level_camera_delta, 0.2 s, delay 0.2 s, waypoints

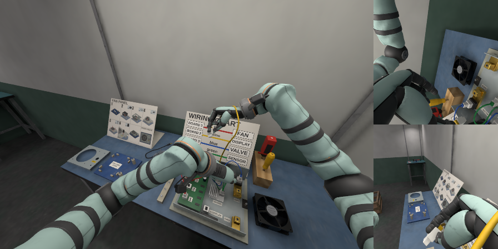R 74 247 326, -60 69 -41, -56 0 83, 0, tips -4 37 100, 15 37 102, 5 38 53. L 117 377 247, 21 82 53, -93 1 36, 34, tips 13 -7 105, 13 -71 105, 5 -37 63. Base. Camera 643, 0 57 82, 100 0 0

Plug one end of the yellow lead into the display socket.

R500500501500500500500t518520492i503485491m500500500 L500500500500500500501t500500500i500500500m500500500 B500500500
